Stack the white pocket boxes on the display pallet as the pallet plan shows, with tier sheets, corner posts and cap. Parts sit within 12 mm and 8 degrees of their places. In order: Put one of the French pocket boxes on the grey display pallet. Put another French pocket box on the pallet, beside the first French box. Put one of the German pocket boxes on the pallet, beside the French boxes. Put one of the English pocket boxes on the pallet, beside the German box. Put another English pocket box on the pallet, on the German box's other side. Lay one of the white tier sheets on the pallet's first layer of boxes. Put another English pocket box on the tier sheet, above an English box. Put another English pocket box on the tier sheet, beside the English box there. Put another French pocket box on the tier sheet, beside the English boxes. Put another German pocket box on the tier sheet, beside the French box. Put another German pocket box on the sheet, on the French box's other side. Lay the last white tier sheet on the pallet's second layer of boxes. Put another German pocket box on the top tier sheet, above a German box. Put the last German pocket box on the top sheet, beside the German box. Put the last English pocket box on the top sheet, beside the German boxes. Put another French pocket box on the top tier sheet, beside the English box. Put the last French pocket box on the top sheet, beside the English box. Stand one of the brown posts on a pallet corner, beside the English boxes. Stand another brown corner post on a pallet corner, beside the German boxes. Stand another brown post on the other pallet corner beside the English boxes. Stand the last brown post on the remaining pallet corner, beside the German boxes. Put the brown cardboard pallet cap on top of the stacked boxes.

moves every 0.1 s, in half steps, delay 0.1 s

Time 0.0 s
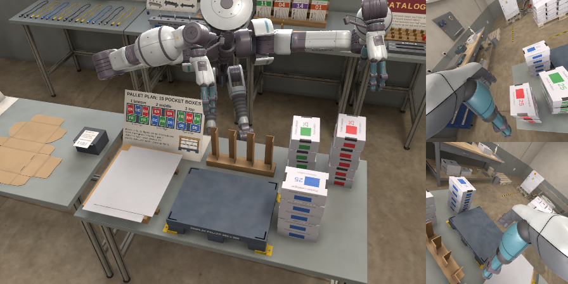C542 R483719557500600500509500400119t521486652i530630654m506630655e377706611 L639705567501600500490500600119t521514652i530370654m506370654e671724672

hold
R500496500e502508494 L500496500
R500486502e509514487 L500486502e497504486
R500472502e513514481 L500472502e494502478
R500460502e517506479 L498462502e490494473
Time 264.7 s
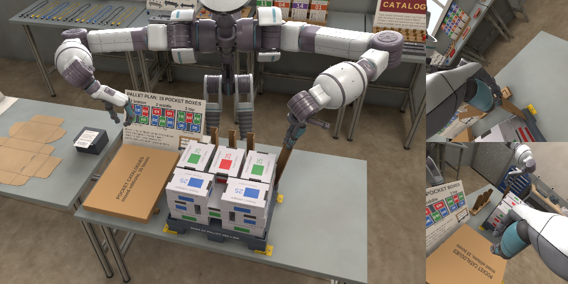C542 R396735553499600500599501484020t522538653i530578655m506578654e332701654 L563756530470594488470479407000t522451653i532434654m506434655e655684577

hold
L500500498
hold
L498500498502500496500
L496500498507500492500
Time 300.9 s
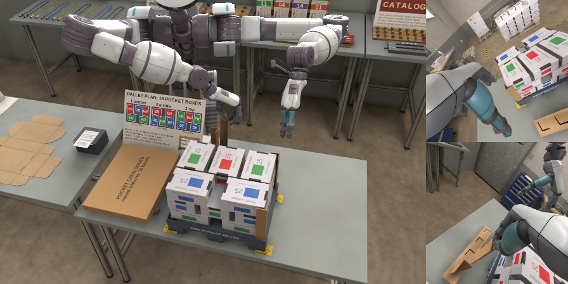C542 R503752567500600499600500491000t520548652i528565654m506566654e375646557 L559736540500600500523500597119t522514652i530370653m506370655e629701658

R446484472502456500500e411642482
R440486476502452500500
R437488484502448502500
R436492498502446502500
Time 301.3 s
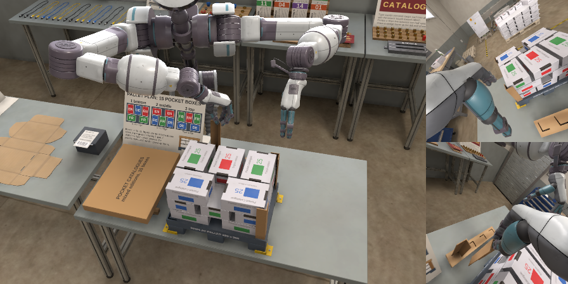C542 R492748561501600499597500524000t520548652i528565654m506566654e357669555 L559736539500600500523500597119t522514652i530370653m506370655e629701658

R435496510502446502500e466556506
R431500517500446502500e471542508
R431502519498448502500e477530508
R431506519494450504500e475520510
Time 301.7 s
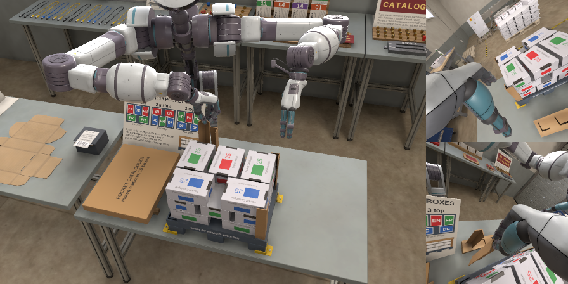C542 R478747562501600499581500558000t520548652i528565654m506566654e349681556 L560736539500600500523500597119t522514652i530370653m506370655e629701658

R433512519488452503500e475512512
R437516518480454501500e471508516
R441520518476456496500e462504521
R441518516474458494500
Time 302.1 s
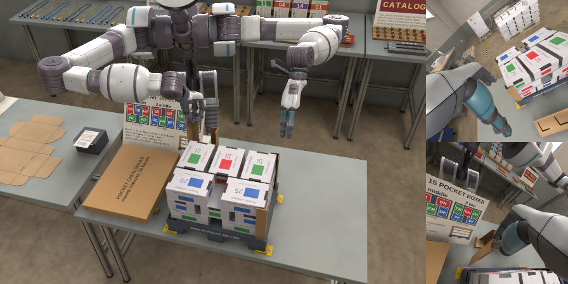C542 R465748565503600490557506582000t520548652i528565654m506566654e342685560 L559736539500600500523500597119t522514652i530370653m506370655e629701658

R443516514476460492500
R453514511480468495500
R467512508486478495500
R484506505492488497500
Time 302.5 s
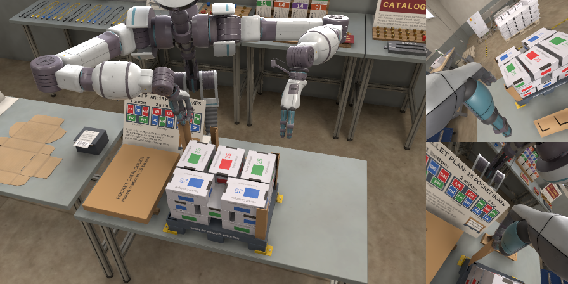C542 R454752568513596476534518592000t520548652i528565654m506567654e333687565 L559736540500600500523500597119t522514652i530370653m506370655e629701658

R494504502
hold
hold
hold
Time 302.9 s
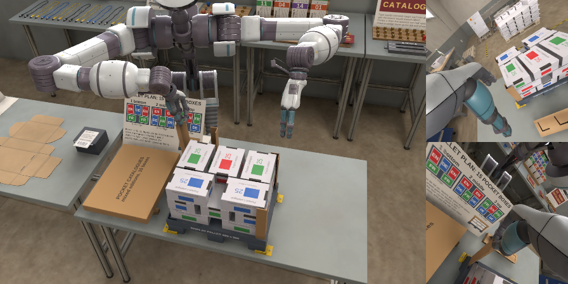C542 R452752568516595473530521593000t520548652i528565654m506567654e330688567 L559736539500600500523500597119t522514652i530370653m506370655e629701658

hold
hold
R505506488504504498500e502502498
R512512475506506496500e506510494
R512514469506508496500e506514494
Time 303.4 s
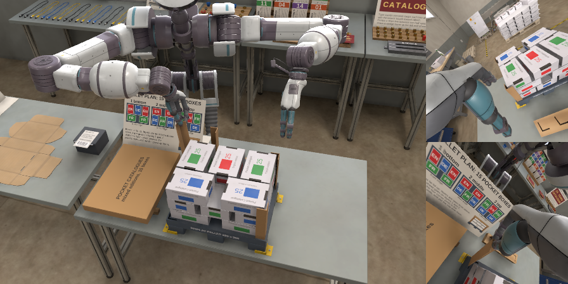C542 R452753568516595474531520593000t520548652i528565654m506567654e331688567 L559736540500600500523500597119t522514652i530370653m506370655e629701658

R512512473506508496500e508512495
R507510482
R505510492
R502508498
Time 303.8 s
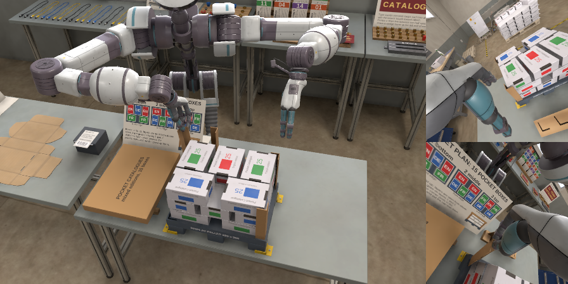C542 R455756562516596478535515592000t520548652i528565654m506567654e332690566 L559736539500600500523500597119t522514652i530370653m506370655e629701658

R500510500
hold
hold
hold
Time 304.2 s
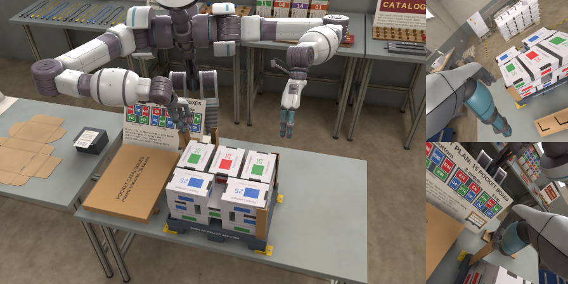C542 R455757562517596477535515592000t520548652i528565654m506567654e332691566 L559736540500600500523500597119t522514652i530370653m506370655e629701658

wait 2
R502500500
R502498500
R502498498504498502500
R502498498508498503500
R502498498512500503500
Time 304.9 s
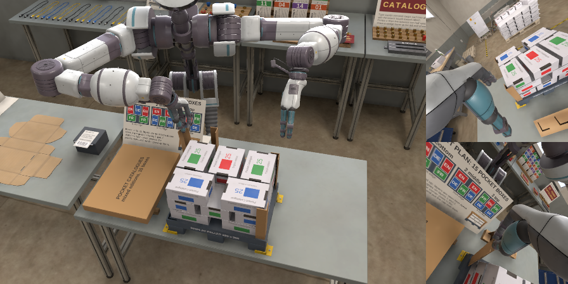C542 R455757562516596478535515592000t520548652i528565654m506567654e333691565 L559736539500600500523500597119t522514652i530370653m506370655e629701658

R500500498512502503500
R500500496510500503500
R502500494506500502500
R509498485508500505500
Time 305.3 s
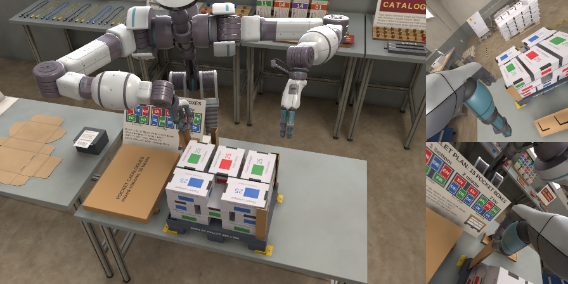C542 R455757562515598486535508593000t520548652i528565654m506567654e334693564 L559736539500600500523500597119t522514652i530370653m506370655e629701658

R516498475510500507500
R520498465513500511500e544494471
R523498461513500511500e550492469
R520498465513500511500e546496473
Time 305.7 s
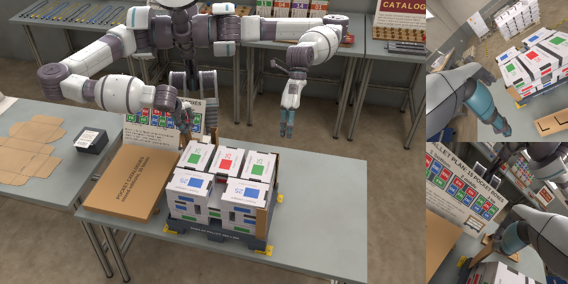C542 R457756559512599491534505594000t520548652i528565654m506567654e340693560 L559735540500600500523500597119t522514652i530370653m506370655e629701658

R516498471509500509500e535500480
R509500483506500504500e525500488
R505500490502500502500
hold
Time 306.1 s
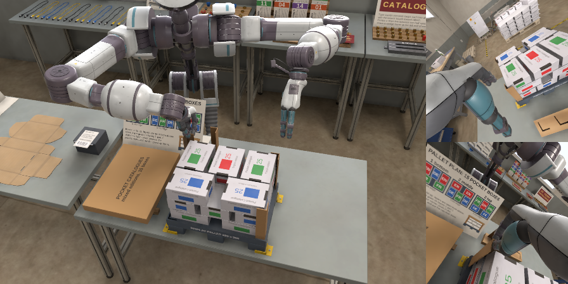C542 R461756552505600500534498594000t520548652i528565654m506567654e348693556 L559736539500600500523500597119t522514652i530370653m506370655e629701658

hold
hold
R500500502t504527488
Rt502513496i501491497m500496498
R500500504t500499500i500501500m500501500
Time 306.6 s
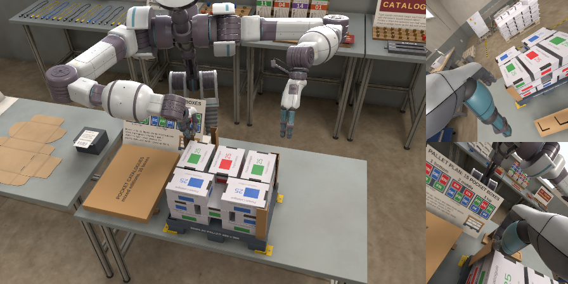C542 R461756552505600500534498594000t520548652i528565654m506567654e349693555 L559736539500600500523500597119t522514652i530370653m506370655e629701658

hold
hold
R502498500t500500499i500500499m500501500
R502494500t500499500i500501500m500502500
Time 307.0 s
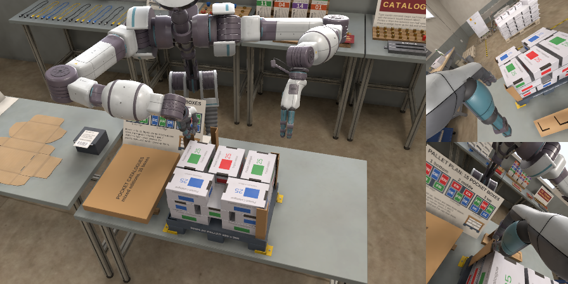C542 R461756552505600500534498594001t520546653i528567655m506568654e348693555 L559736539500600500523500597119t522514652i530370653m506370655e629701658

R500488498t500495500i500507500m500506500
R498478496t501490500i501512500m500509500
R498468496t501493501i501510500
R500470498i501505500
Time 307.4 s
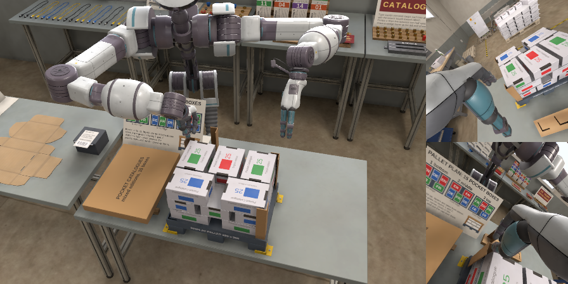C542 R461754552505600500534498594013t520541652i528573654m506574654e349692555 L559736539500600500523500597119t522514652i530370653m506370655e629701658

R500478500i501501500e502484500
R500488500t500501500
R500494500
hold
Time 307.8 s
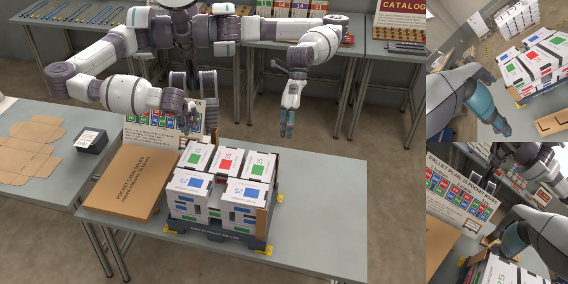C542 R461749552505600500534499594020t521537653i529578654m506578654e348689556 L559736539500600500523500597119t522514652i530370653m506370655e629701658

hold
hold
R513504515
R526508532500498502500
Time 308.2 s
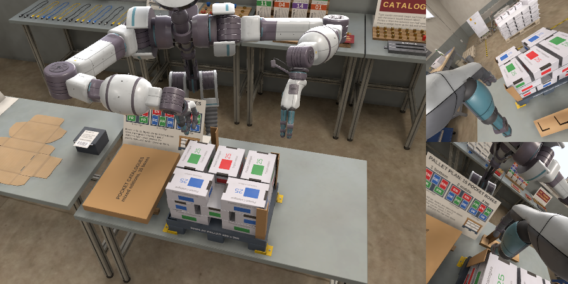C542 R461748552505600500534498594020t521538653i529578654m506578654e348689556 L559736539500600500523500597119t522514652i530370653m506370655e629701658

R544518555500496504500e535504482
R559528570500496504500e550502477
R568542583502496504500e564508472
R568548585502496502500e570516473
